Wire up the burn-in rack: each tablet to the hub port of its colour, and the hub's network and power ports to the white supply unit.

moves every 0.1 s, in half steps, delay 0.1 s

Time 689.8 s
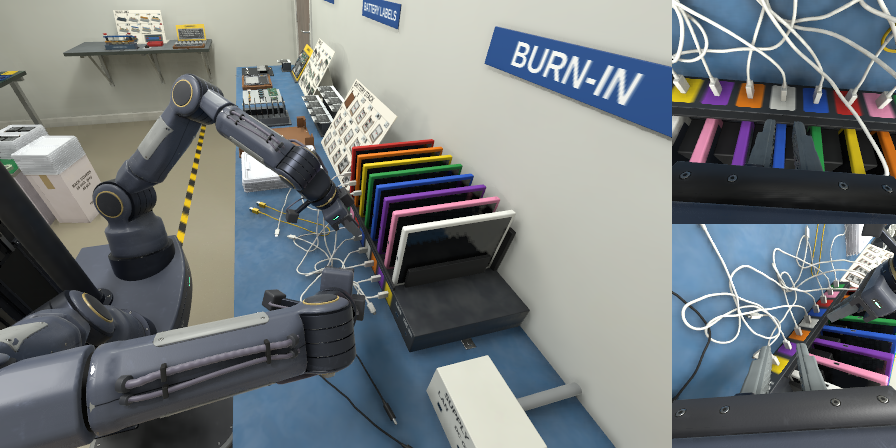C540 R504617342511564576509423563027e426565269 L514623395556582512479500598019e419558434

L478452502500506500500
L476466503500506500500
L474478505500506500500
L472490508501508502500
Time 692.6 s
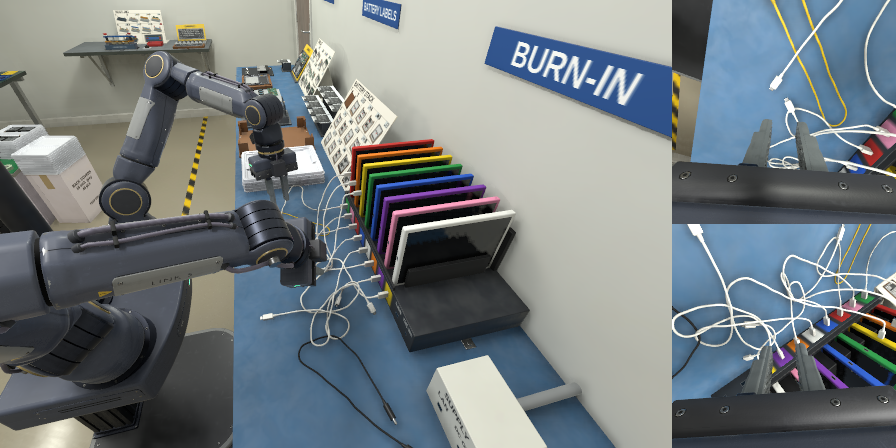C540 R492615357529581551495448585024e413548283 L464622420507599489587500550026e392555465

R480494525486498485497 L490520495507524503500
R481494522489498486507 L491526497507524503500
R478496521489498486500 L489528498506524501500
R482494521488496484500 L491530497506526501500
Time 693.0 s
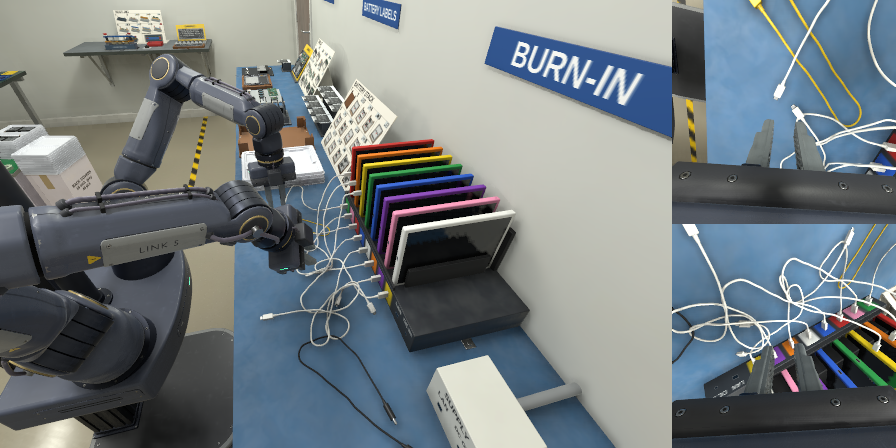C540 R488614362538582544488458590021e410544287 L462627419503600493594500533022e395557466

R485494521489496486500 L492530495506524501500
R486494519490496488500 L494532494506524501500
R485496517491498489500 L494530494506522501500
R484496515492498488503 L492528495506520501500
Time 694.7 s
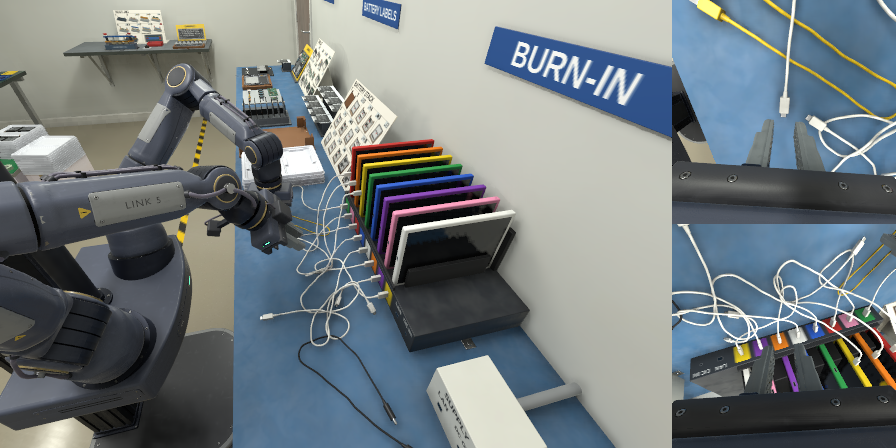C540 R482612370551579534477475594021e406541292 L459641417500600501600500499022e402562467

R497498499500500500503
R497498499500500500497
hold
hold
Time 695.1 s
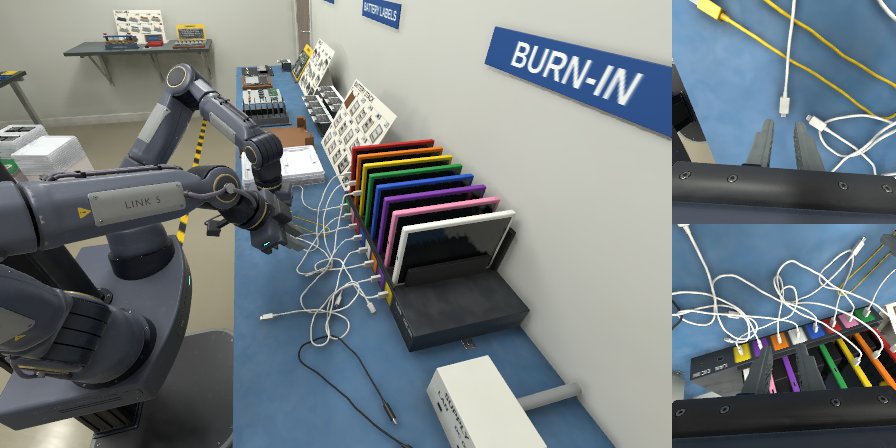C540 R482612370551579534477475594025e406541292 L459641417500600501600500499022e402562467

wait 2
L499500498
hold
R500500500500500500503
hold
R497498499
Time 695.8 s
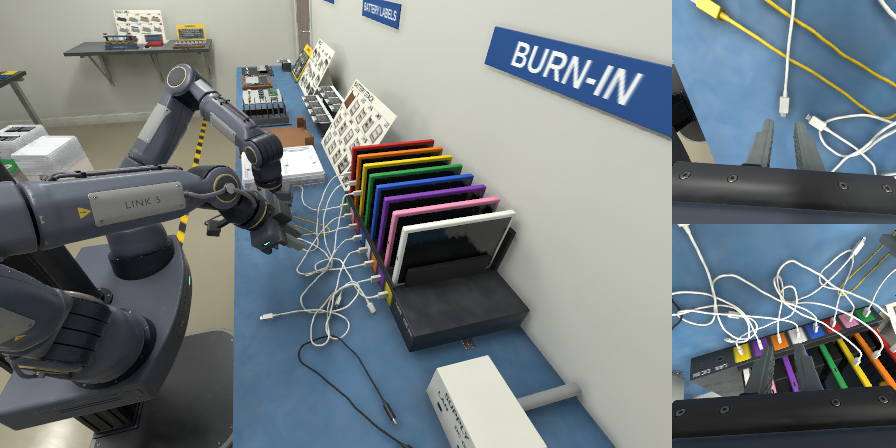C540 R483612370551579534477475594021e407541292 L459641417500600501600500499022e403562467

hold
R497498499502500499497
hold
R499500498500500500500
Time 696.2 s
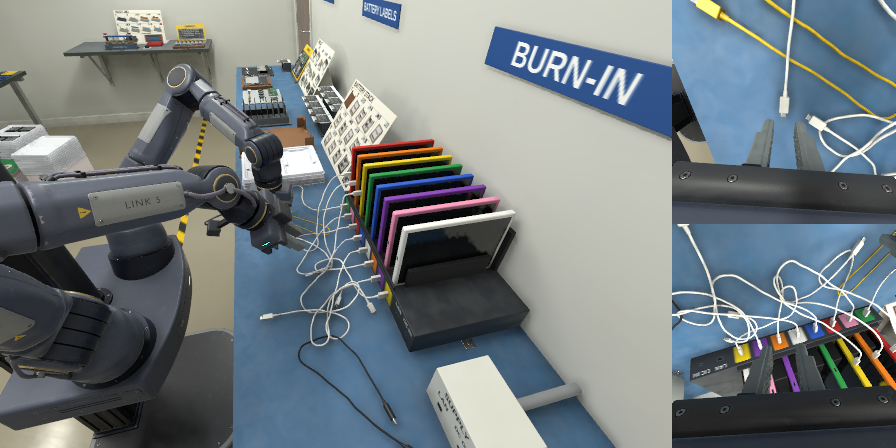C540 R482612370551579534477474594024e406541292 L459641417500600501600500499022e403562467

hold
R498498501
hold
L497506499
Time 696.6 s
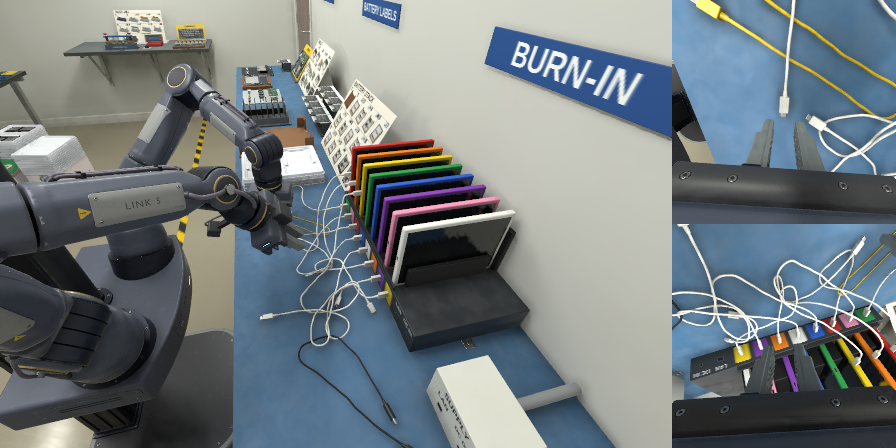C540 R482612370551579534477474594021e406541292 L459641417500600501600500499022e403562467

L497520499498498501500
L497530499
L497534499500498500500
L497530499
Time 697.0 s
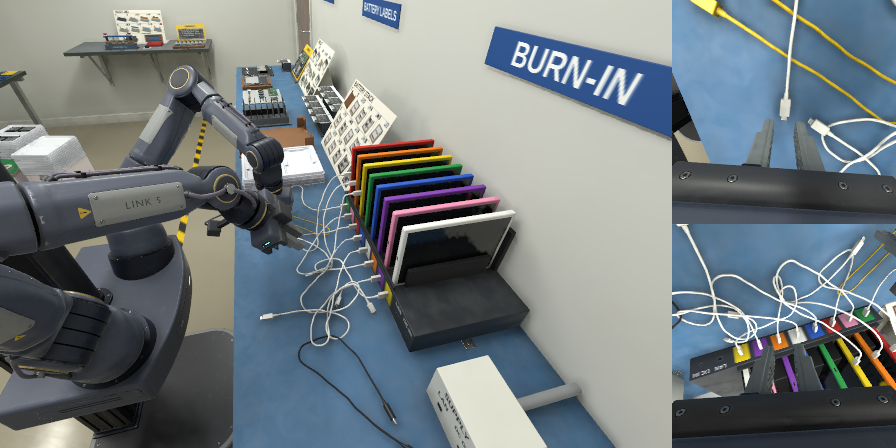C540 R482612370551579534477474594021e407541292 L459646417499600500600501500022e404564468

L497520499
L498512501
L498508501
L498504501
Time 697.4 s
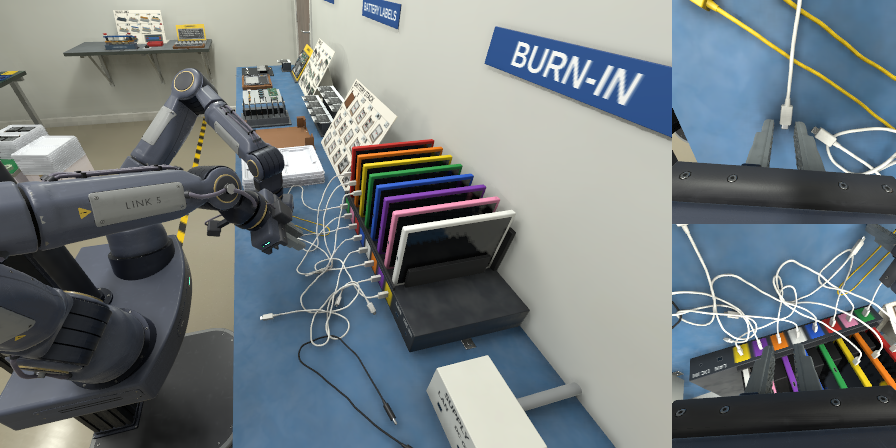C540 R482612370551579534477474594021e406541292 L459650417499600500600501500022e405565468

hold
hold
L499498498499500498497
hold
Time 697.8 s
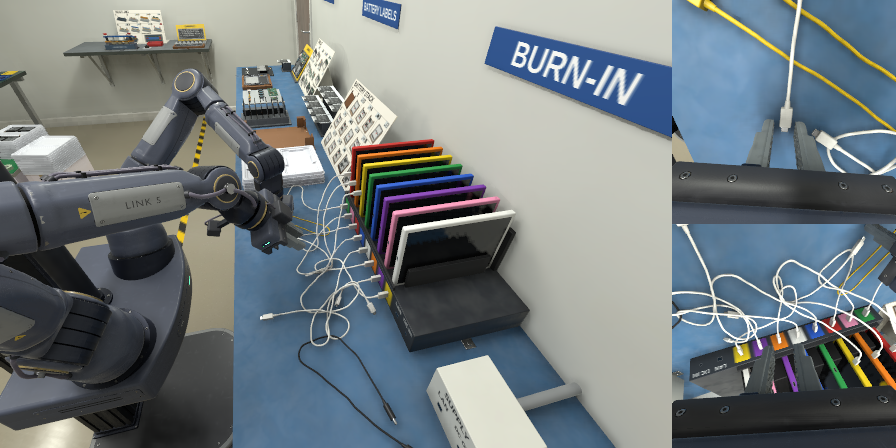C540 R482612370551579534477474594021e406541292 L459651417500600500600500500022e406566468

hold
L498500501500500500497
hold
L497500499500500500497
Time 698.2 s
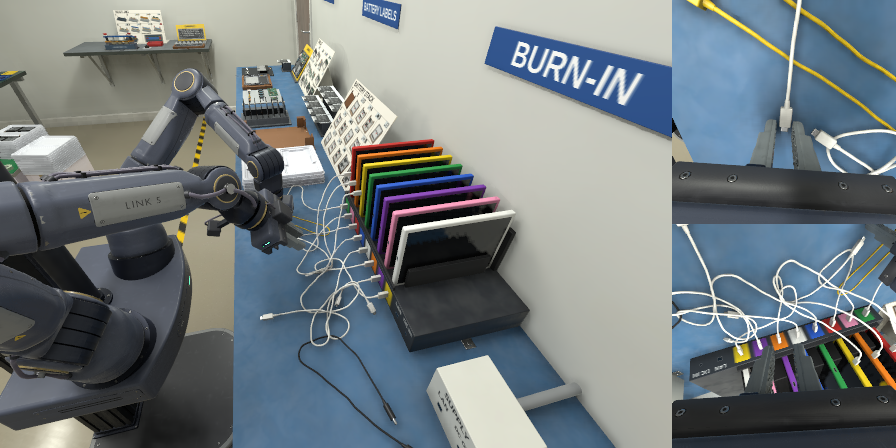C540 R482612370551579534477474594021e406541292 L459651417500600500600500500017e405566468

hold
L497498499500500500497
hold
L500498500500500500497
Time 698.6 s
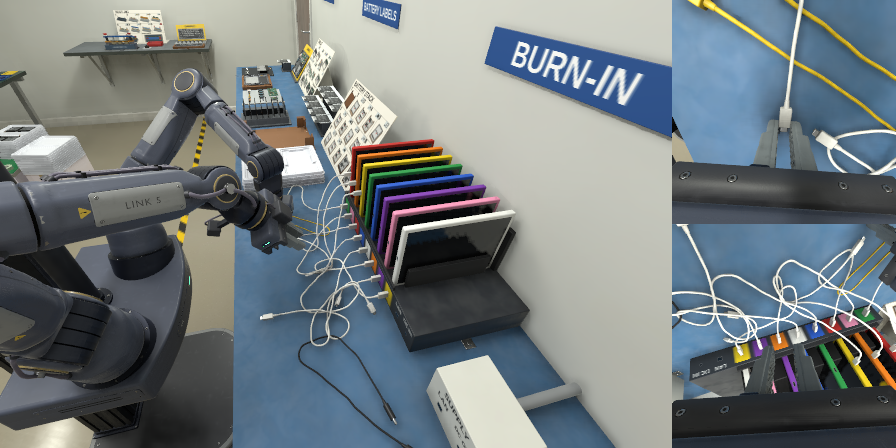C540 R482612370551579534477474594021e406541292 L459651417500600500600500500012e405566468

hold
hold
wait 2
L497496499502498499500
L499492498
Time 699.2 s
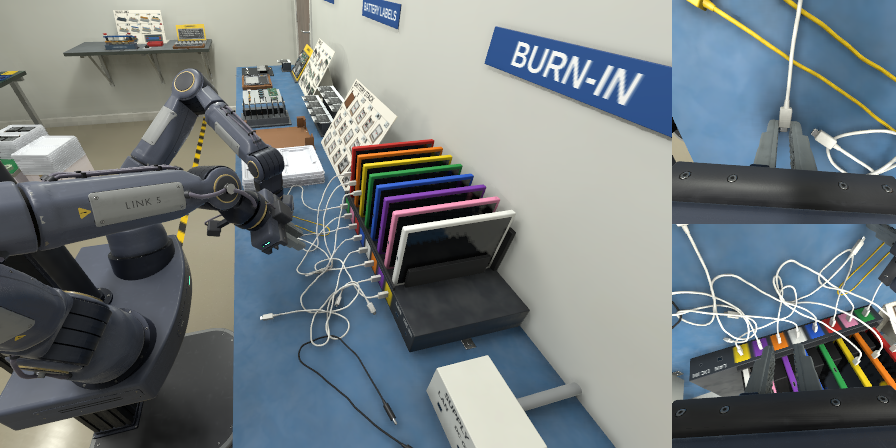C540 R482612370551579534477474594021e406541292 L459651417500600500600500501012e405565468

L500486500500496500500
L500482500500494500500
L499480498500492500500
L499478498500492500500
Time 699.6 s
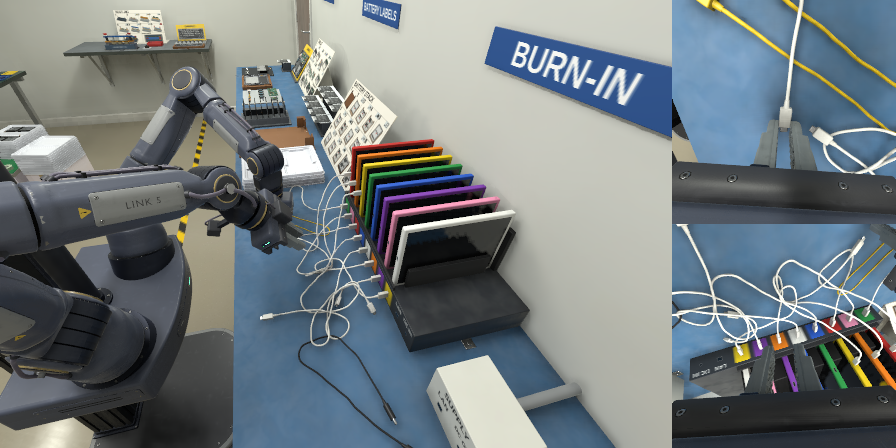C540 R482612370551579534477474594021e406541292 L459647417500600500600500505012e404564467

L498480501500492500500
L498482501500490500500
L498482501499488503500
L501482502499488503500
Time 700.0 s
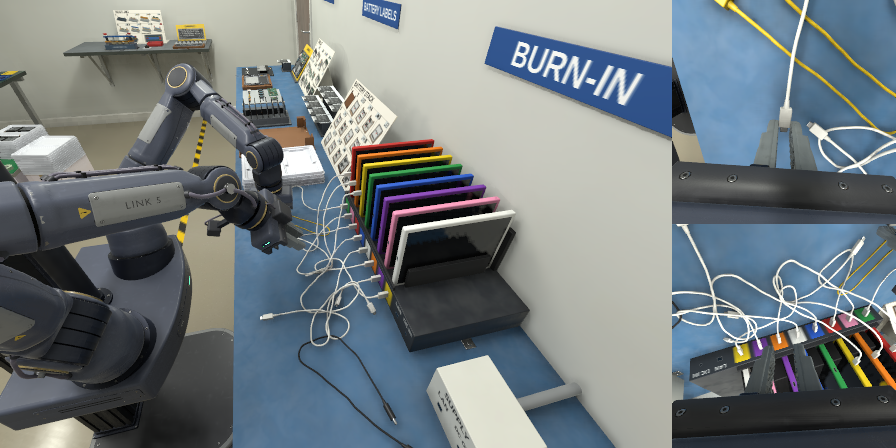C540 R482612370551579534477474594021e406541292 L459643417499600500599501512012e403562466

L501480502499486503500
L499480503500484504500
L502480503499480506500
L502482503499480506500
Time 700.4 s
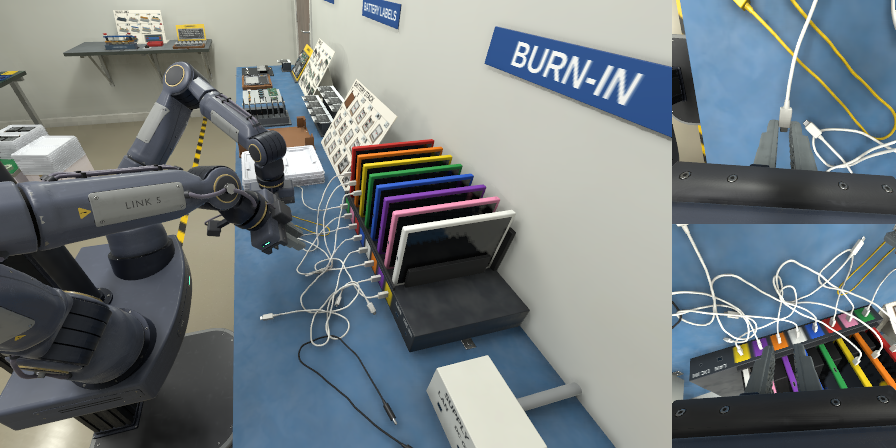C540 R482612370551579534477474594021e406541292 L460639417496600499597504524012e402561465

L503482505497480507500
L502482506498478508500e506506501
L503480505498476508500
L503482505495478508500
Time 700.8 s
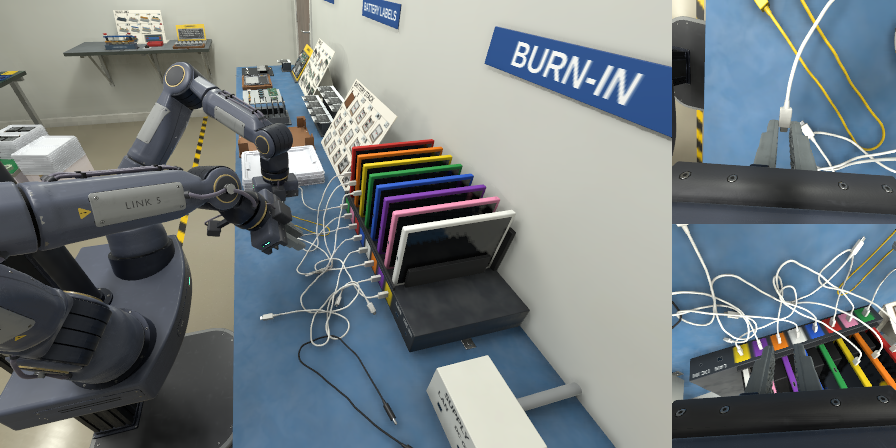C540 R482612370551579534477474594021e406542292 L461636419491600496591510540012e403561465

L503482505495478508500
L506482506497474509500
L508480505495474510500
L507480503494476509500
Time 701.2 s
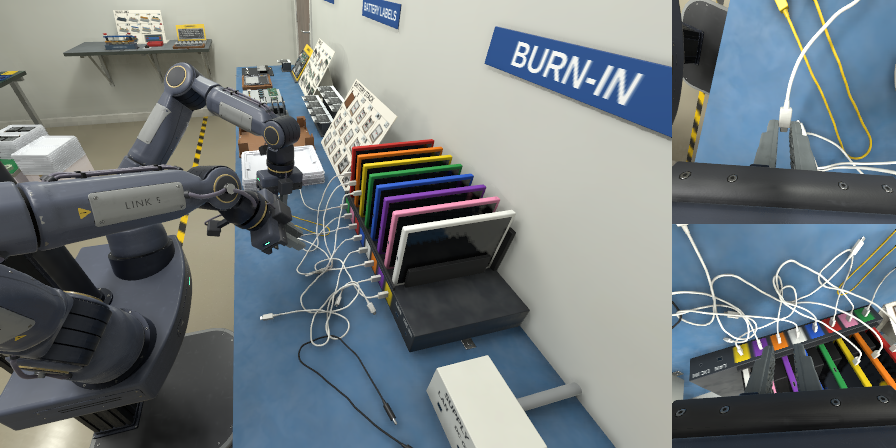C540 R482612370551579534477474594021e406542292 L462632420485598491582517555012e404561464

L505482504493476507500
L505484504493476507500
L505484504494476509500
R498498501 L506484501493476507500
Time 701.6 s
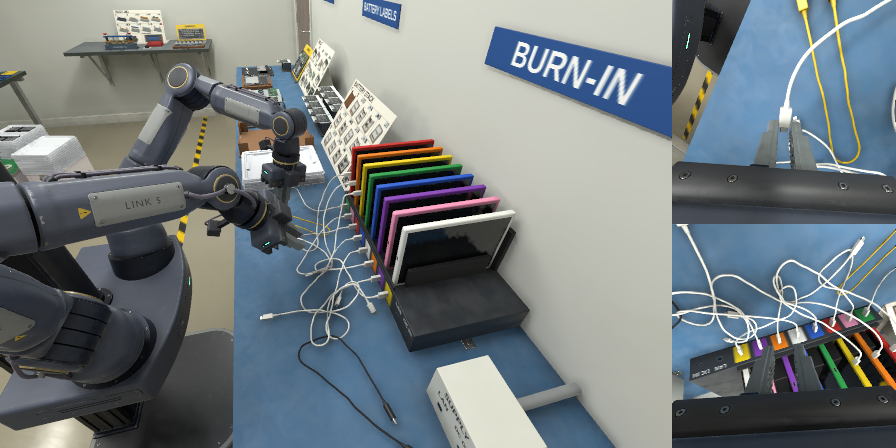C540 R482612370551579534477474594021e406542292 L464628421482597483569525568012e404562465

R497498507 L506484501491478508500
R494500513503500501500 L507486503491478508500
R491500520504500502500 L508486502490478506500
R490498525506500501500 L507486500488476508500
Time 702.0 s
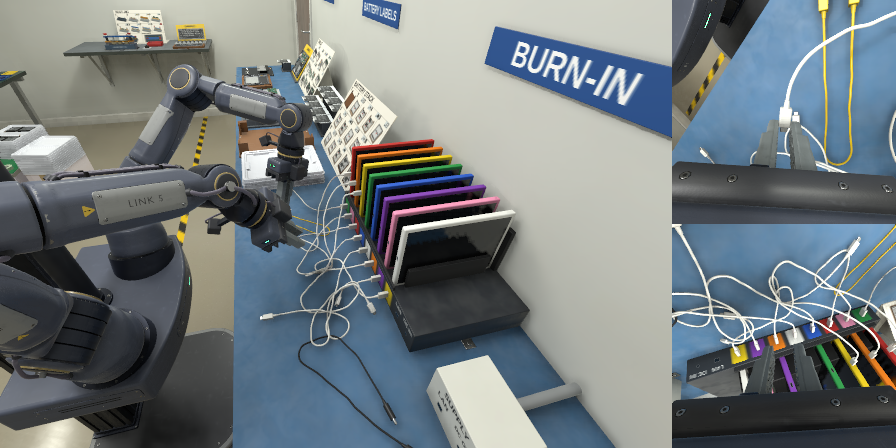C540 R482612372551579535477473594021e407542292 L465626421480595474557533576012e404562465

R490496533506500501500 L508486502487474509500
R490498537506500501500 L511486502485474510500
R488498541506500501500 L513486501484474508500
R487496542507500500500e530508509 L512486500481472507500e497516521
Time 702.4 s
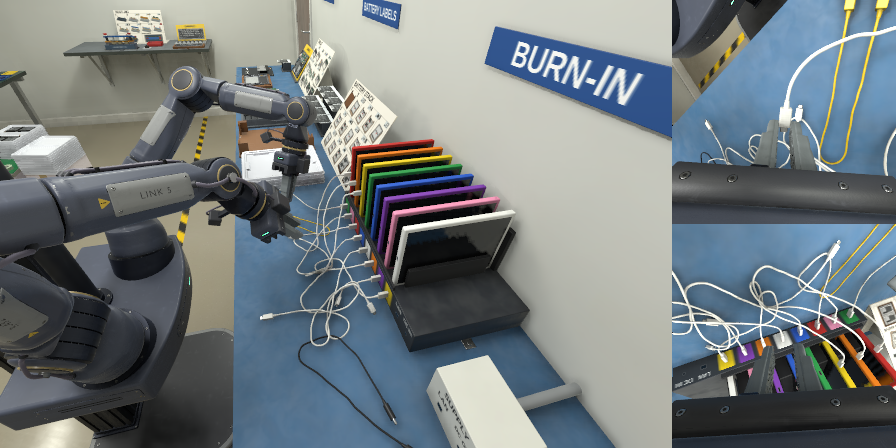C540 R480612380550578538477469592021e411542293 L468623421480590461539544581012e404564467

R486494545508500502500 L510486501478472507500
R486494549508500502500 L513486501478472507500
R487496551508500502500 L514486500477472505500
R488498548508500502500 L513486499477472505500
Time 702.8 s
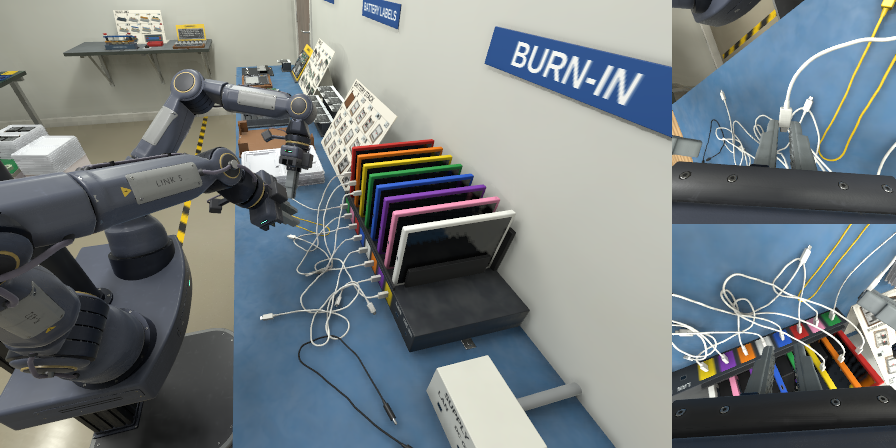C540 R478611390549576542478464591021e417544296 L471620422486581444519558579012e403567471

R486496549508500502500 L513486499476472503500
R485496550508500502500 L513484499477474501500
R485496550508500502500 L512486500478476500500
R484496546508498502500 L511488498478476500500
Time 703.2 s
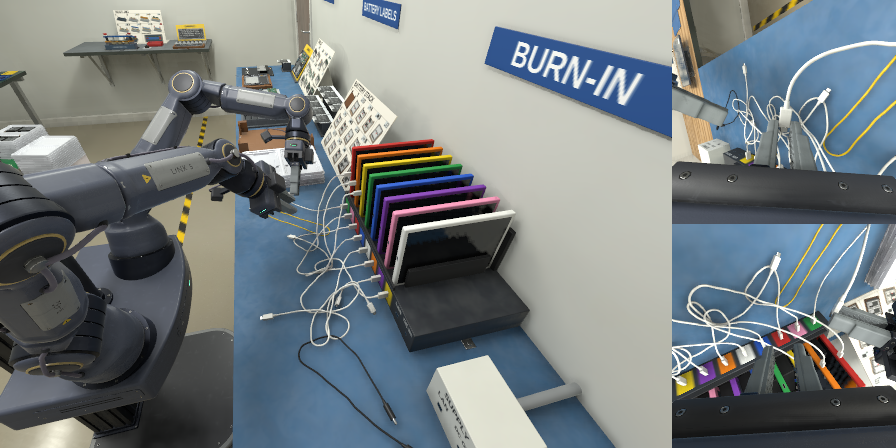C540 R475611401548574547479458588021e423545302 L474617422497570428503572570012e399568475

R485496543507498500500 L511488498478476500500
R487496539507500500500 L511490498480480499500
R488496536506500501500 L509492499484482498500
R490496533506500501500 L508492497486484497500
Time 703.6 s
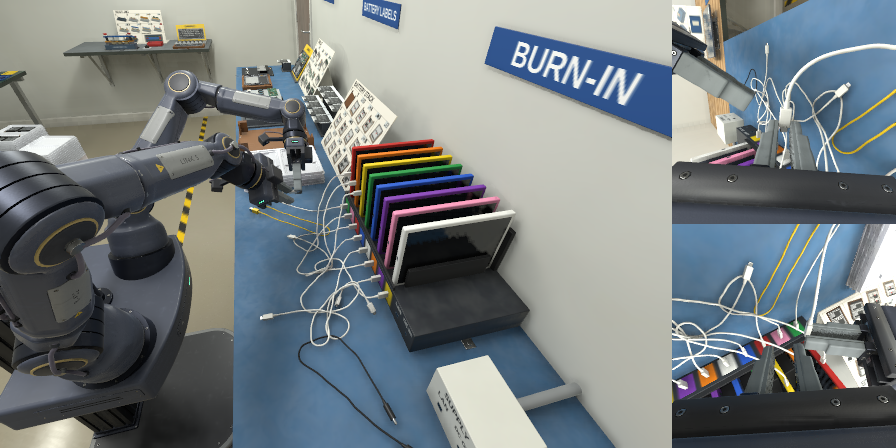C540 R472610411547572551479453586021e427545307 L477615422510558419493581558012e394569479

R491496527506500501500 L505492497489486498500
R492496522 L504494500489488498500
R495496515503500501500 L502494499492492498500
R497496509 L501496497
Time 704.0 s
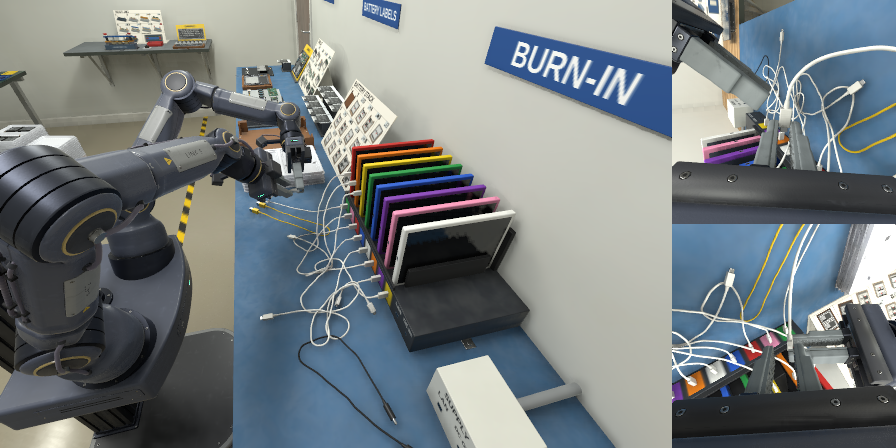C540 R471610417546571553479451585021e429546312 L478614422519551416489586549012e391570481

R498498504
R497498499
Re506504498 L499498498
hold
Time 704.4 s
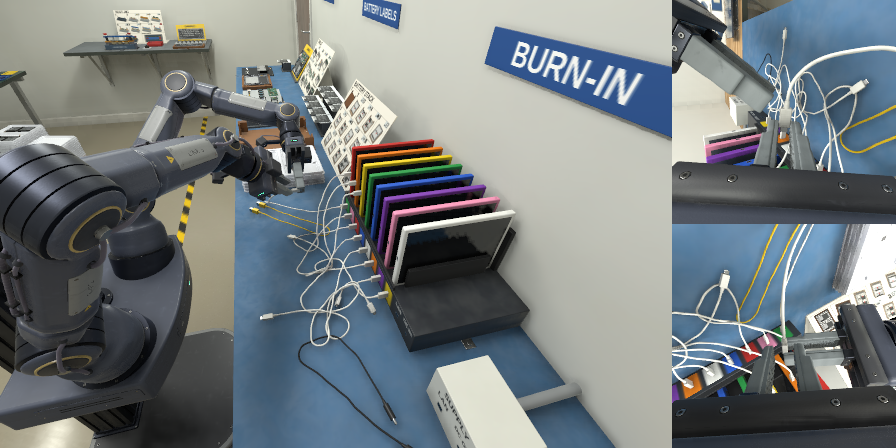C540 R471610418546571553480450584021e429546313 L479614422520550416488587549012e390570481

hold
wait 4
R500498496 L498498497
hold
hold
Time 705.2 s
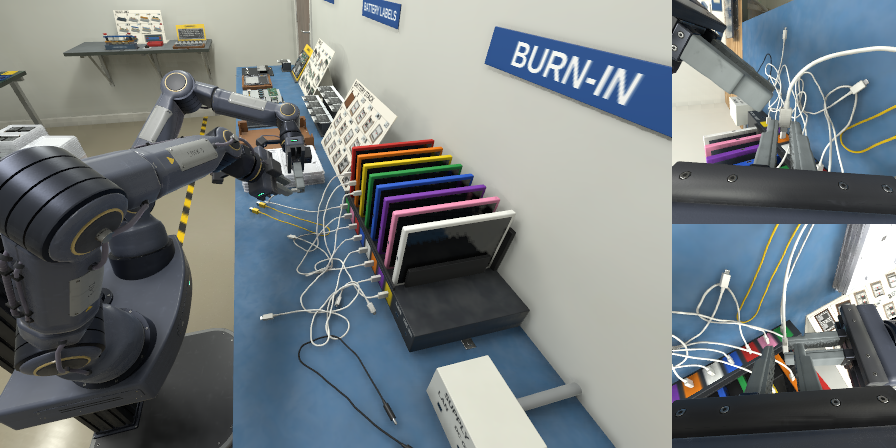C540 R471610418546571553480450584021e430546312 L479614421520550416488587549012e390570481

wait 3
R500500500502500499500
R501502502
R503508505
R505510508499502498500
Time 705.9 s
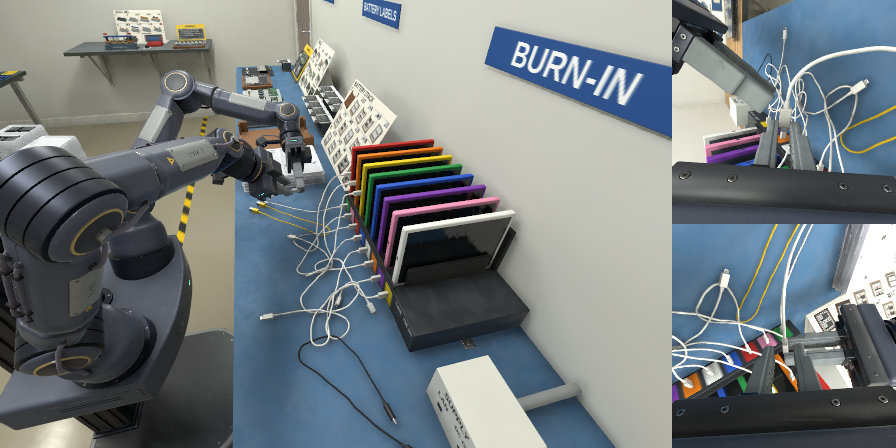C540 R471610418546571554479450584021e430547313 L479614421520550416488587549012e390570481

R506512510497502499500
R506512510
R507512507497502499500
R506512506
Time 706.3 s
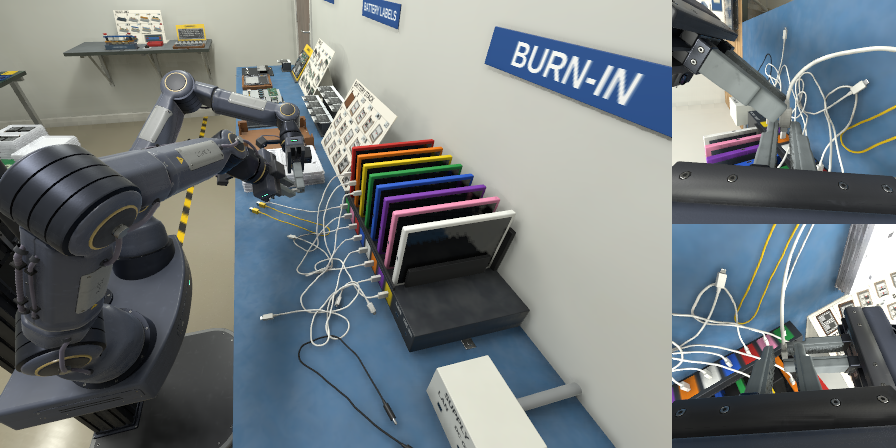C540 R473613420547571552480451585021e432548316 L479614421520550416488587549012e390570481

R505508504
R501504502
hold
hold
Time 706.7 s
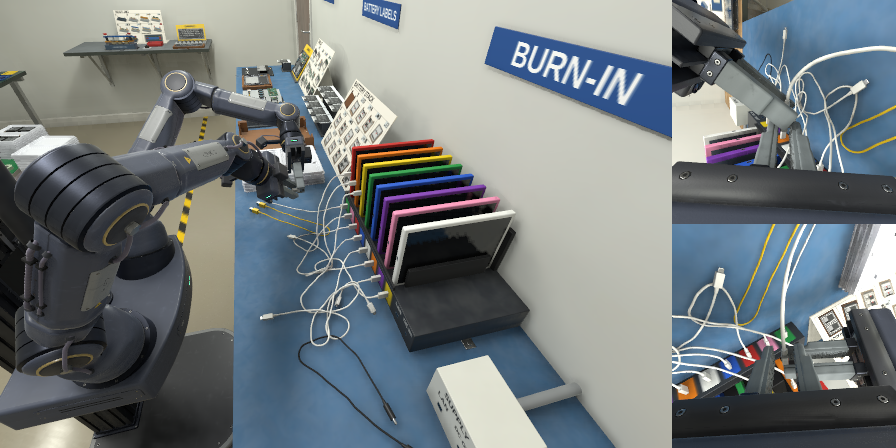C540 R474615422548572551480452586021e433548318 L479614421520550416488587549012e390570481

R499500498500500500493
hold
R499498498
hold
R499498498500500500494
hold
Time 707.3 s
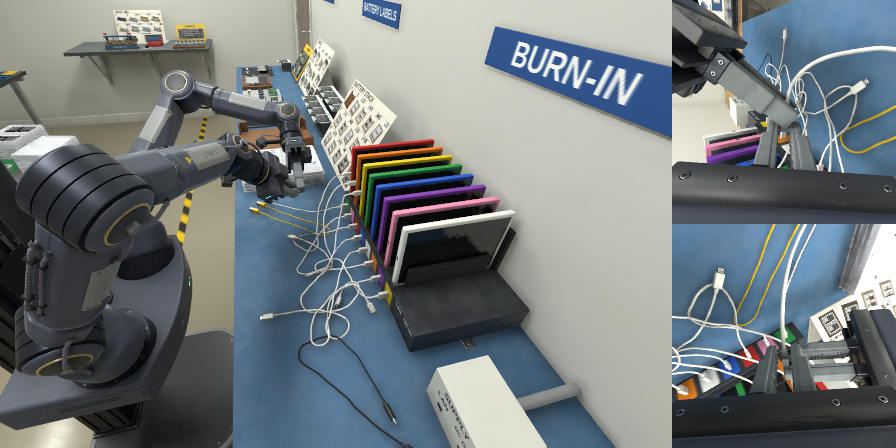C540 R474615422548572551480452586014e433548318 L479614421520550416488587549012e390570481

R499498498500500500497
hold
R498498497
hold
R498498497500500500497
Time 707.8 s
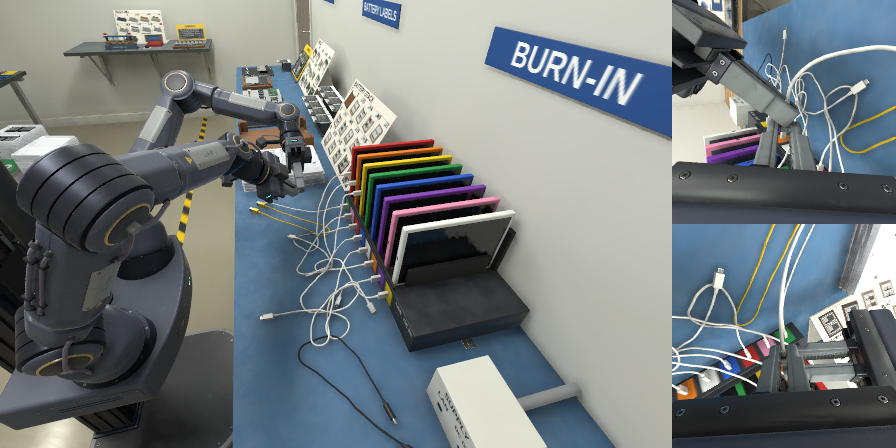C540 R474615422547572551481452586006e434548318 L478614421520550416488587549012e390570481

hold
hold
L499498498500498500512
hold
hold
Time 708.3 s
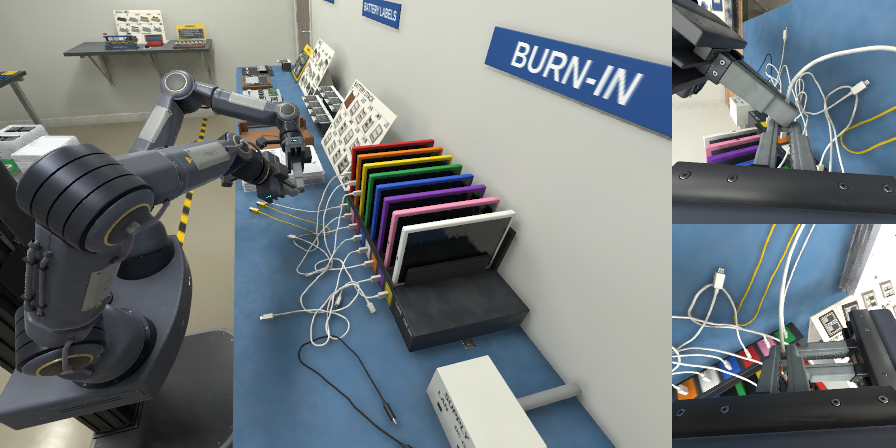C540 R474615422547572551480452586006e434549318 L479614421520550416488587549012e390570481

hold
hold
hold
L498496504
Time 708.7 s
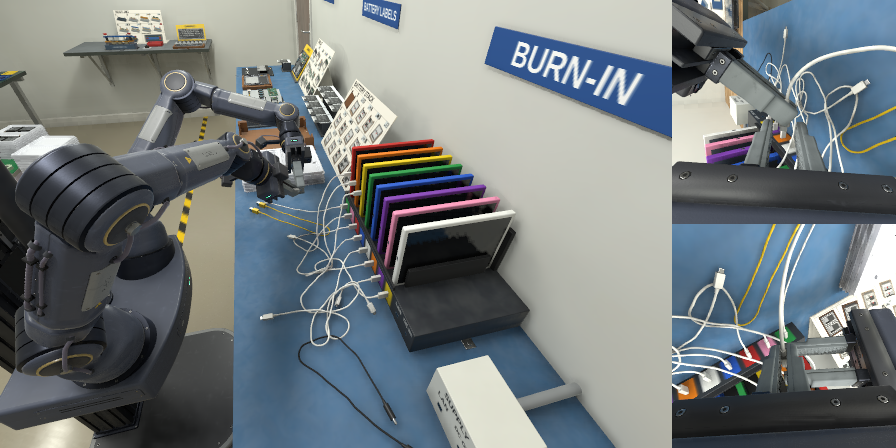C540 R474615422547572551481452586006e433548318 L479614421520550416488587549024e390570481

L494488516
L494482528
L494478532
R502498496499500498500 L498478534502498499500
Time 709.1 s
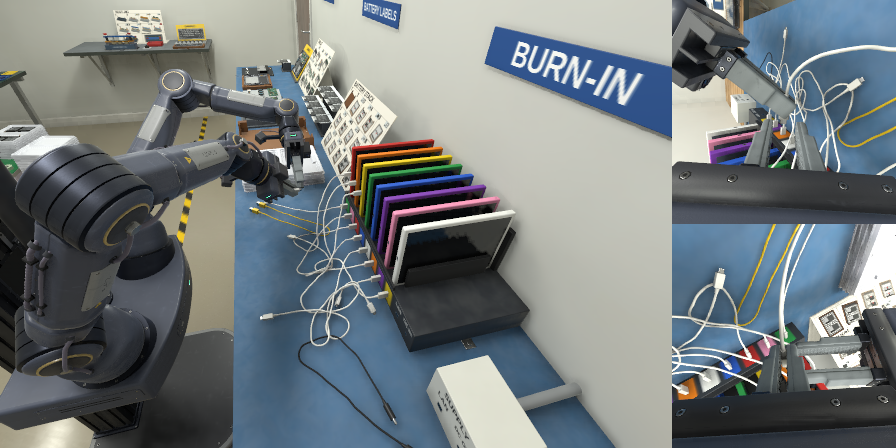C540 R474615422547572551481452586006e433548318 L478611426521550416488587549024e389569481

R509496492496500498500 L499480532503492501500
R529492482492500498500 L501484528504482502500
R550486468483498496500 L503484527507476503500
R570484457475498495500 L506484527509470503500
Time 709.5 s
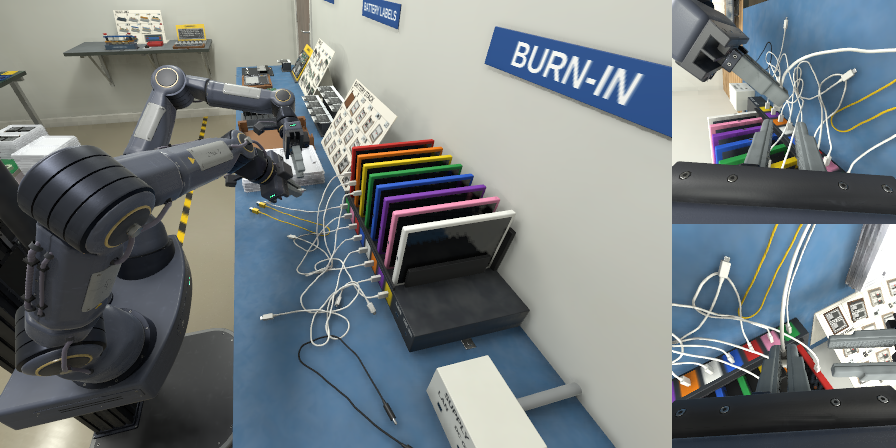C540 R479614419548574547480457588006e434549318 L478607433528552419483585549024e385566481

R578484455471498492500 L506484527509466503500
R580492458474500493500e529522508 L505486526509468503500
R576500463477500494500 L503488524508468505500
R569508467480500494500 L505490518507474503500
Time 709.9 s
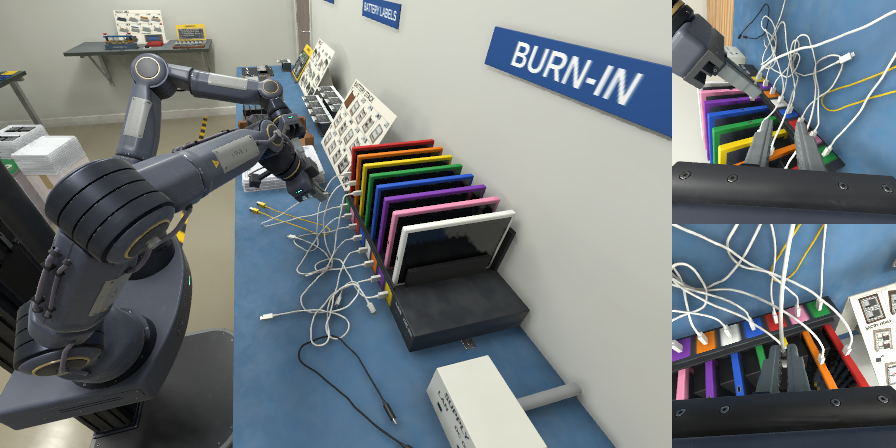C540 R498612409551580531477478595006e440554318 L480604440546559433466581548024e376557474

R565512472480502494500 L502492511505480504500
R559514484482502495500 L502494506504486502500
R551514498482500495500
R542512506485500495500 L499498498
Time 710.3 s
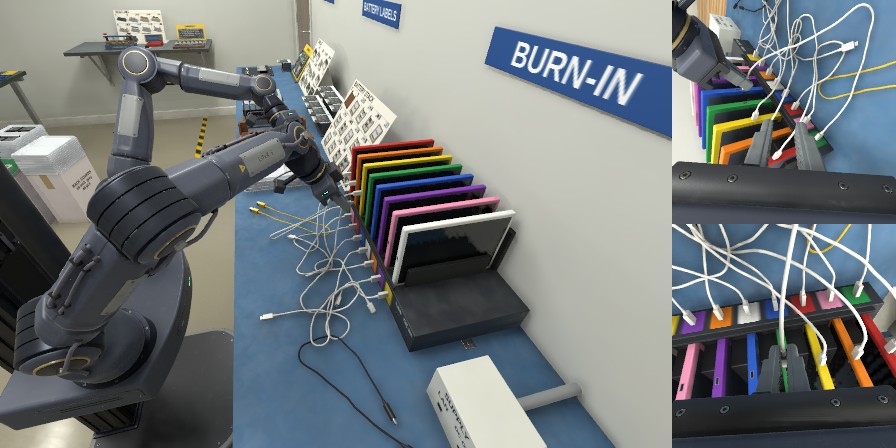C540 R509615406554581521477491597006e444557322 L481603442551561440460579547024e373554471

R531510511488500496500
R519504507491500497500
R507500503
hold
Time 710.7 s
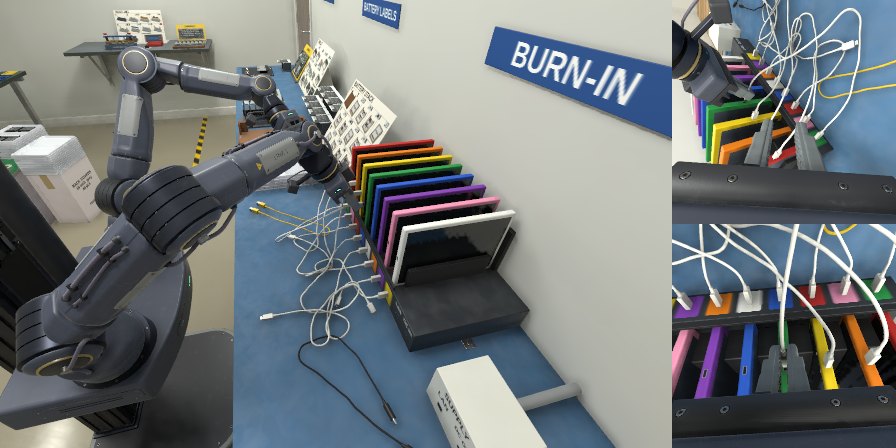C540 R516617408556582514476500597006e447561330 L481603442551561440460579547024e373553471

hold
R499498498
R502498499
R503498498
hold
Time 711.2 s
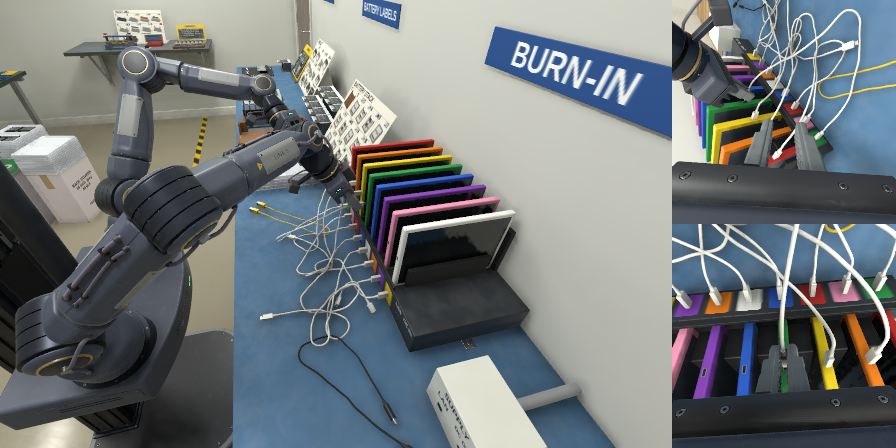C540 R516617408556582514476500597006e447561330 L481603442551561440460579547024e373553471

R501496497
R502496499
R502498499
R504500500
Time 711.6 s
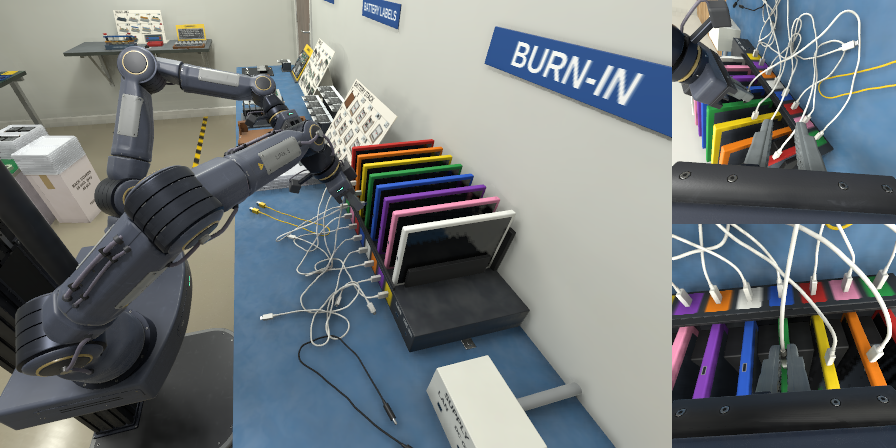C540 R517616408556582514476500597006e448561330 L481603442551561440460579547024e373553471

R504500500
R504500500
R504498500
R507498500
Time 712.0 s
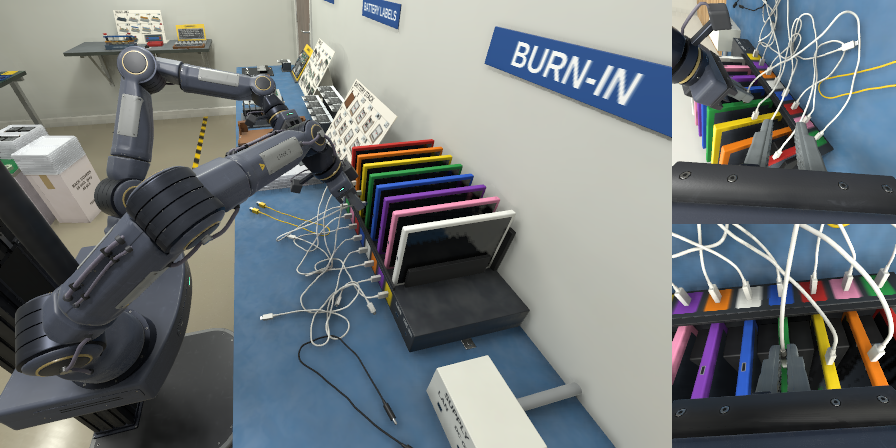C540 R517617408556582514476500597006e448562331 L480603442551561440460579547024e373553471

R510498501
R512498500
R513496501
R513496501
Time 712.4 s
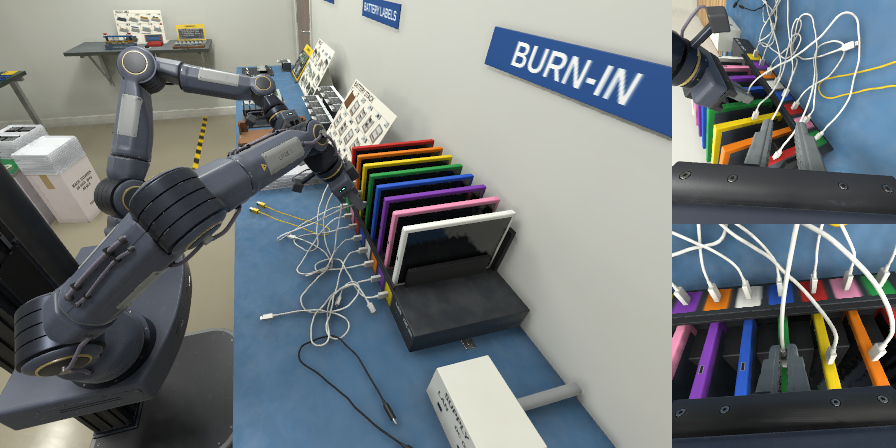C540 R518617408555582514476500597006e448562332 L480603442551561440460579547024e373553471

R511496502
R510498501
R512498500
R514498500
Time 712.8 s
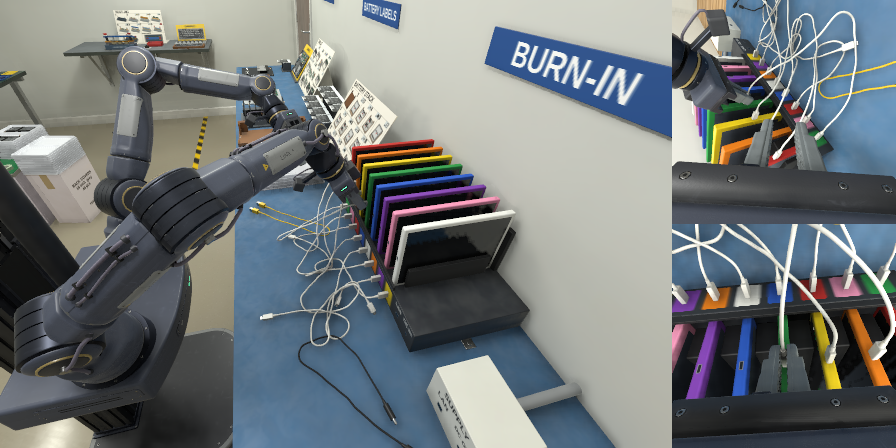C540 R519617409555583514476500597006e449563332 L480603442551561440460579547024e373553471

hold
hold
hold
R509498499
R503496498
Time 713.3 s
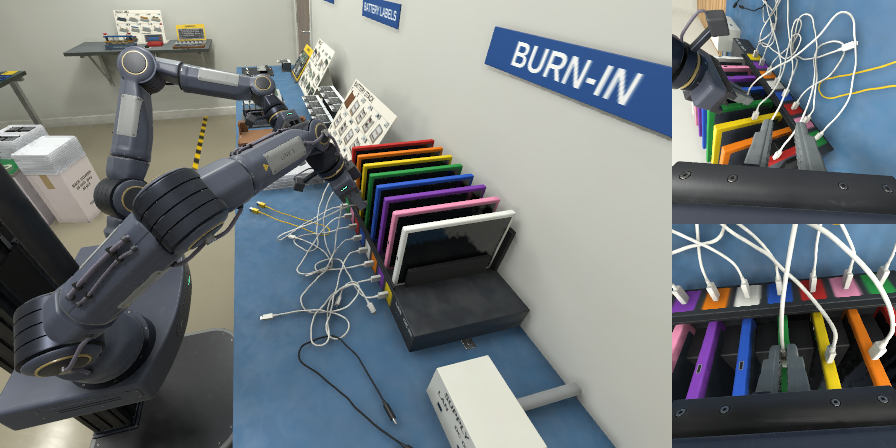C540 R519617409555583514476500597006e449563332 L480603442551561440460579547024e373554471

R498496497
R495496496
R495496496
hold
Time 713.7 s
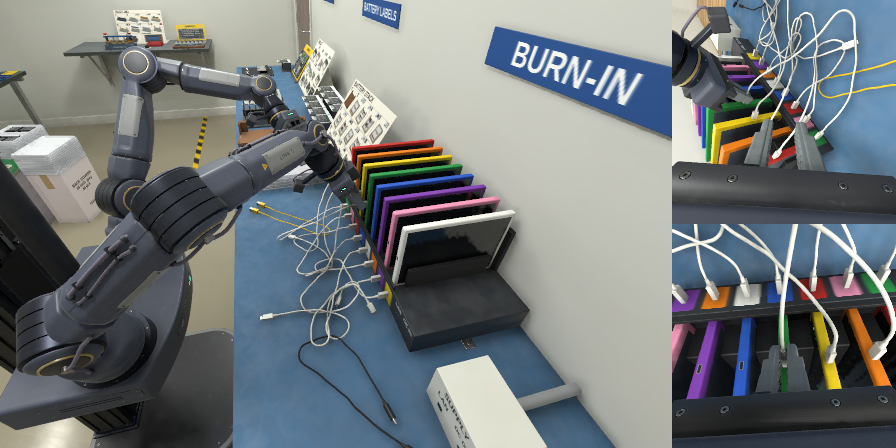C540 R519617409556582514476500597006e448562332 L481604442551561440460579547024e373553471

R495496496
hold
R496496498
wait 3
R499496498500502500515
R499496498500502500511
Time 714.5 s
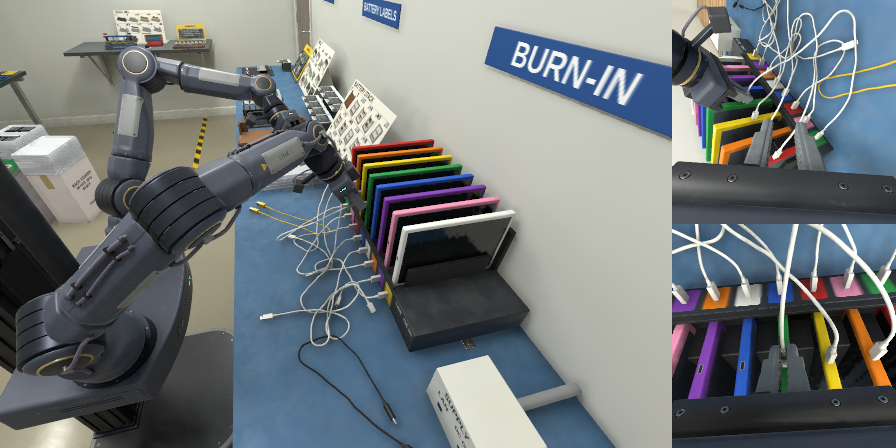C540 R518617408556582514477500597006e448562332 L481603442551561440460579547024e373553471

hold
hold
hold
hold
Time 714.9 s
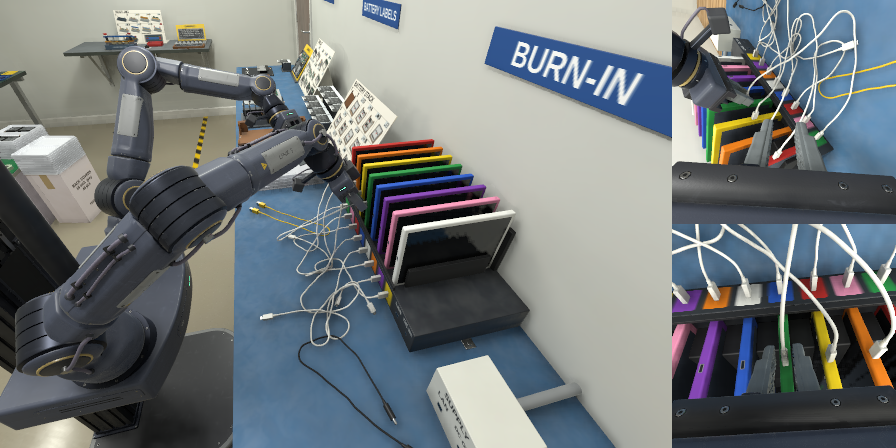C540 R518616408556582513477500597020e448562332 L481603442551561440460579547024e373553471

R496498498
R491484497e500500496
R484468494
R476462492
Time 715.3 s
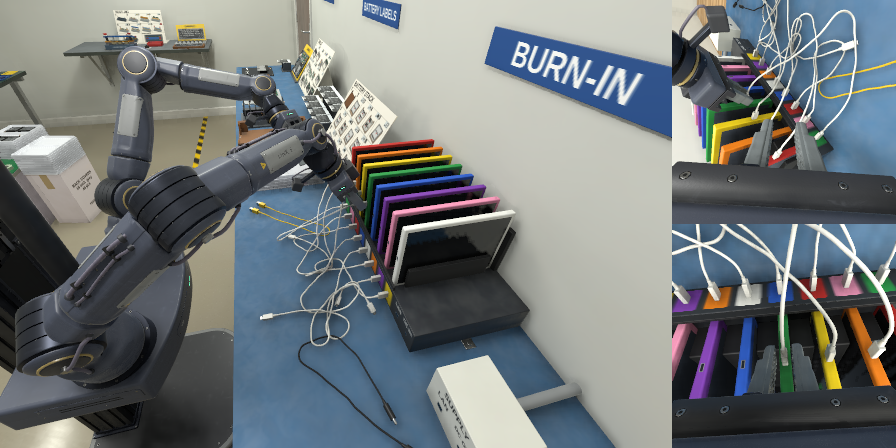C540 R518615408556582513477500597017e448562331 L481603442551561440460579547024e373553471

R468466487498498501504
R471478473498500504500
R476490456498500508503
R482496435499500513500
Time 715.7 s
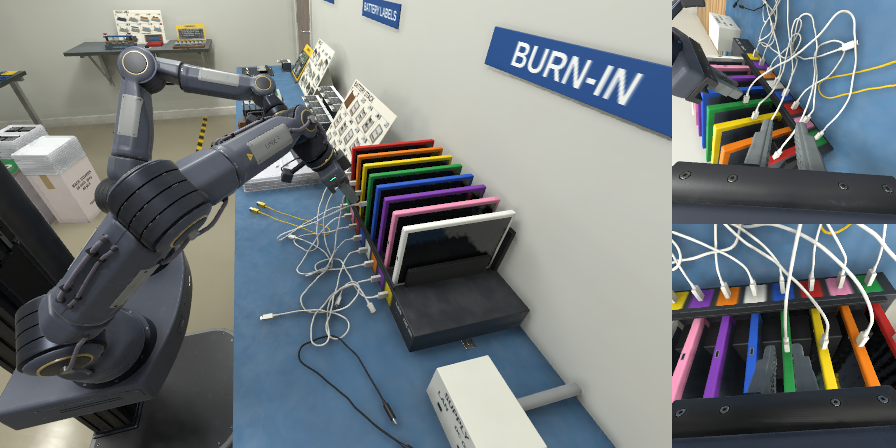C540 R512609405555582513477500597017e444558328 L481603442551561440460579547024e373553471

R486494416495500515500
R488496408495500518500e492492439
R487496406496500519500
R491498413496500519500
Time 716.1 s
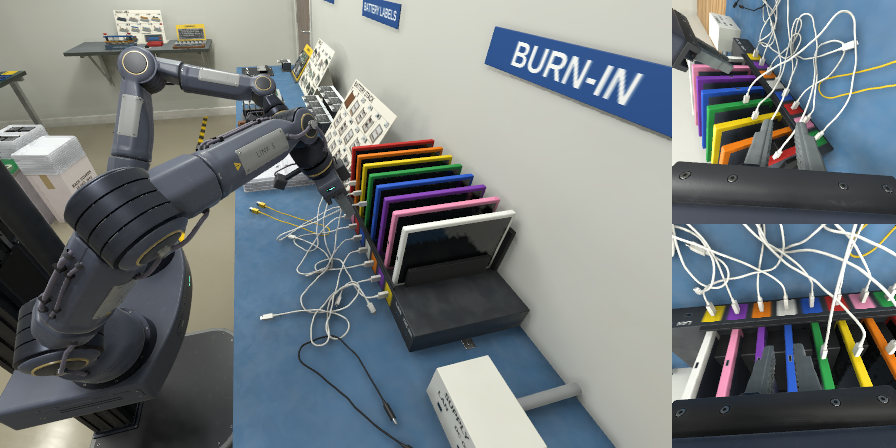C540 R509608389546588511477500597020e442555316 L481603442551561440460579547024e373553471

R494498423495500518505
R497504426495500518500
R500510429496500519500
R501516428496500519500
